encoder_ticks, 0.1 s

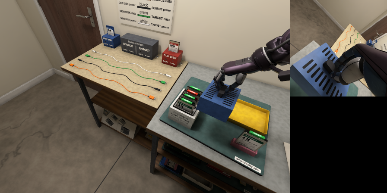R joints 110 46 -108 84 -49 61 131, 533 -141 234, 0 0 -100, 23 97 0, 11, tips 14 29 104, 17 53 105, 4 51 105, -10 46 102, -23 49 92. Torso joints 681. Base. Camera 129 18 553, 67 19 -72, 26 -96 0
3302,2572,815,3005,1491,2744,3538,11,14,29,104,17,53,105,4,51,105,-10,46,102,-23,49,92,681,0,0,2048

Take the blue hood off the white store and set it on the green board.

3279,2636,803,3055,1472,2728,3512,0,14,48,96,17,41,101,4,45,102,-10,45,101,-23,49,92,681,0,0,2048
